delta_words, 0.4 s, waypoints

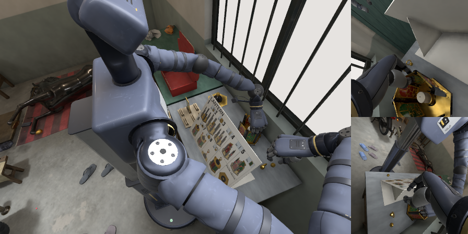R 277 609 232, -4 100 6, -93 -6 35, 7, tips 15 31 125, 16 62 125, 6 43 74, -10 40 66, -21 39 60. L 303 812 466, 5 99 -12, 4 12 99, 0, tips 15 -38 125, 17 -54 126, 7 -45 63, -10 -43 56, -22 -42 51. Base. Camera 1733, -11 79 60, 99 14 0

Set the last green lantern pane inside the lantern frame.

R right 0 open 1t500500500i500500500m500500500r500500500l500500500 L right 0 tipaway 0 open 6t500508500i499491500m500503505r500502506l501503504 B500500500
